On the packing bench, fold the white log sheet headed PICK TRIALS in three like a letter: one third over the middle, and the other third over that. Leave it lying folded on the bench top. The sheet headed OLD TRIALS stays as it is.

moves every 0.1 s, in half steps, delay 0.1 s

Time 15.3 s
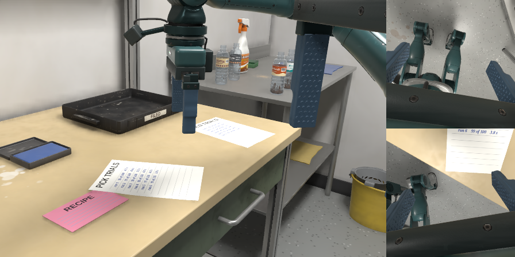C519 R500550404500600500482500598110e569500432 L528523308500600500482500598110e561482242

hold
R500496500 L500496500
R500484500e500484500 L500484500e500484500
R500470500e500468500 L500470500e500468500
R500456500e500458500 L500458500e500458500
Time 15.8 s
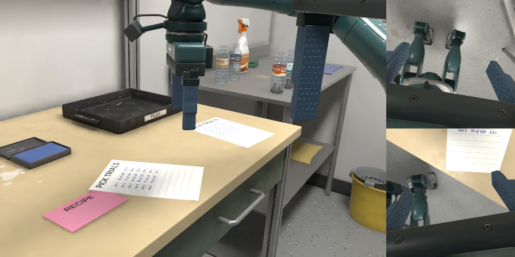C519 R500547404500600500482500598110e569497432 L528519308500600500482500598110e561478242

R500448500e501454497 L500450500e501456502
R500450500e501454497 L500450500e501456502
R500458500e500458500 L500456500e500458500
R500460500e500460500 L500458500e500458500
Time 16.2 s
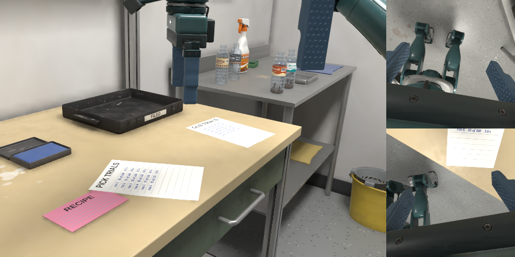C519 R500536404500600500482500598110e569487432 L528508308500600500482500598110e561469242

R500460500e500460500 L500460500e500460500
R500460500e500460500 L500460500e500460500
R500460500e500460500 L500460500e500460500
R500462500e500462500 L500462500e500460500
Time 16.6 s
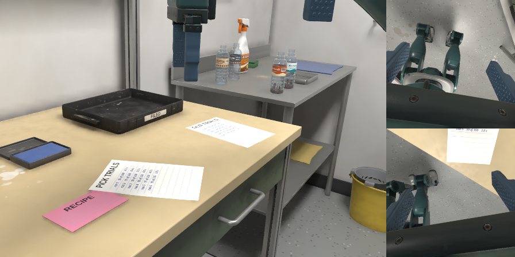C519 R500527404500600500482500598110e569478432 L528499308500600500482500598110e561460242

R500466500e501462502 L500466500e499462498
R500474500e499466503 L500474500e498464496
R500488500 L500488500e498480496
hold
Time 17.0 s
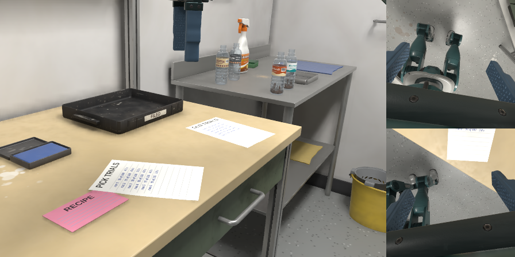C519 R500521404500600500482500598110e569471432 L528494308500600500482500598110e561453242

hold
hold
hold
R502508504500490500492
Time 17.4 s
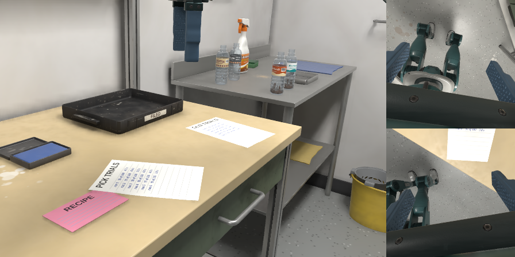C519 R500522404500600500482500598110e569472432 L528494308500600500482500598110e560453242

R503520510500480500500
R505530513499472498500
R507534514499466498500
R505536515499464498500
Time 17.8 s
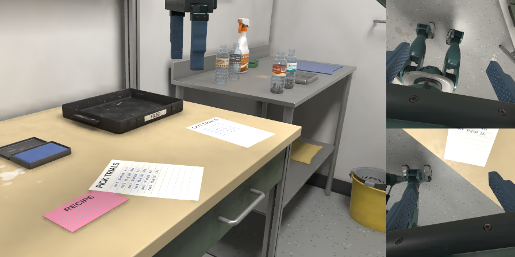C519 R501526406501600500466500594102e569475434 L528494308500600500482500598110e561453242

R505536515499464498500
R506538517499464498500
R506538517498464501500
R505538515498464501500
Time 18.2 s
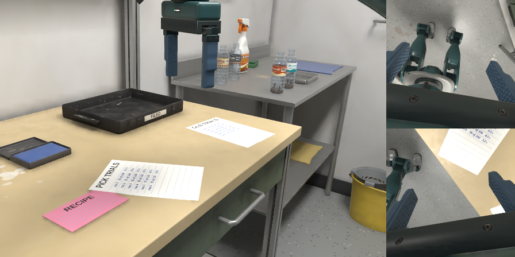C519 R502536410502600499439502579102e570484439 L528494308500600500482500598110e561453242

R505536515499464498500
R507536514499464498500
R507536514499464498500
R505534513499464498500
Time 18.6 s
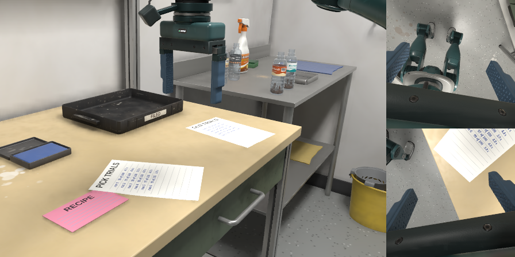C519 R504544412503600499419503559102e571492441 L528494308500600500482500598110e561453242

R505538513499464498500
R506556517500464500500
R508574521500464500500
R509586522499464498500
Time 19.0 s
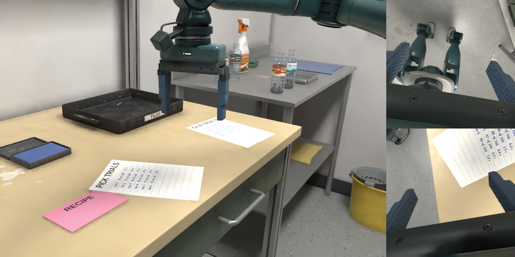C519 R505553415504600499407504537102e572498442 L528494308500600500482500598110e561453242

R507586519499466498500
R505572513500472500500
R503550510500480500500e501510502
R503526505500488500500
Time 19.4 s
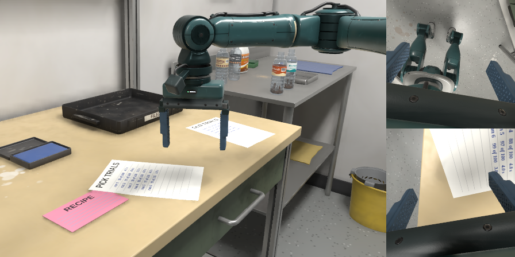C519 R506571419505600499401505513102e574511444 L528494308500600500482500598110e561453242

hold
R499500498500500500500
hold
hold
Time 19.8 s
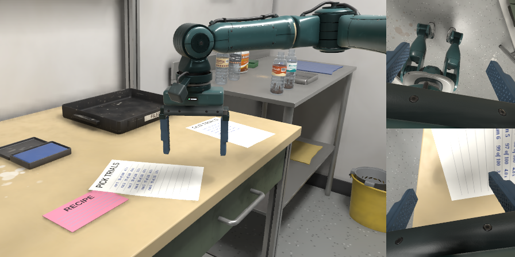C519 R506572419505600499401505511102e574510444 L528494308500600500482500598110e560453242

R496512500501500497500e485454497
R491524500e469424489
R490536498500498496500
R491540500
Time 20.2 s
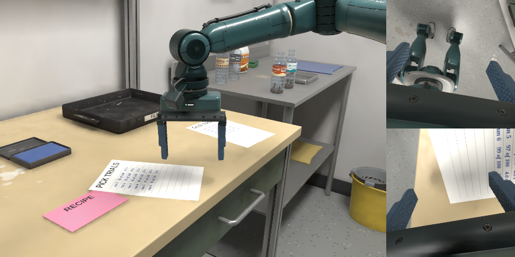C519 R505576419507600500401507511102e571501442 L528494308500600500482500598110e560453242

R493538499
R497528499
R500524500
R500522500500500500500
